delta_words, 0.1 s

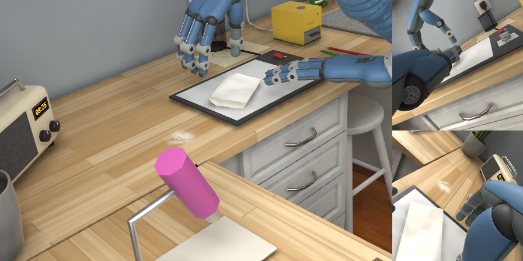R 1 509 1335, -8 99 6, -68 -1 -74, 120, tips 26 2 198, 37 147 200, 7 148 200, -22 149 194. L 257 624 1173, -35 92 20, 76 40 -51, 45, tips 93 -165 119, 47 -229 154, 8 -244 162, -31 -231 155. Camera 1368, -5 47 88, 99 11 0

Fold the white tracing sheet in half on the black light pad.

R right 3 up 4 away 6 tipaway 0 open 5t500497500i500504500m500503500r500503500 L right 0 close 1t499500500i499500501m500500500r500500500
